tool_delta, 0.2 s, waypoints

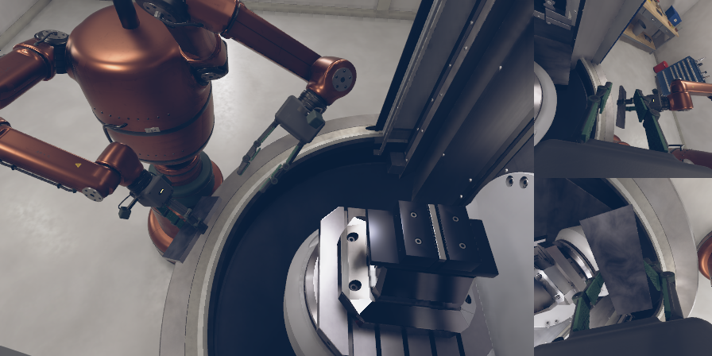R -205 836 461, 55 82 -19, -72 57 38, 84. L -19 589 452, -61 57 -55, -79 -41 45, 50. Camera 1801, 1 80 60, 100 -1 0

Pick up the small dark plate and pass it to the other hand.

R507451477519501509490 L500501499501499501500
